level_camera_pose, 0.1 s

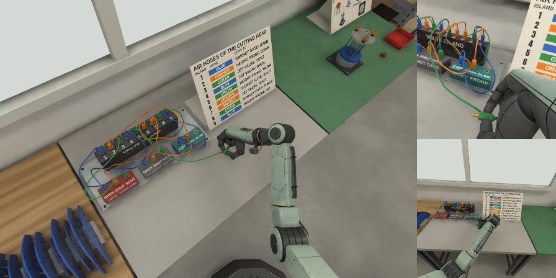R 132 904 426, -32 91 -27, -61 2 79, 3, tips 21 38 128, 25 65 132, 8 54 76, -13 51 67. Base. Camera 948, 7 88 47, 100 -7 0
R533726357468591473439502579003t500500500i500500500m500500500r500500500 B500500500

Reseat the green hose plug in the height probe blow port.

R533726356464591478452502588000t502508497i502489494r500500501
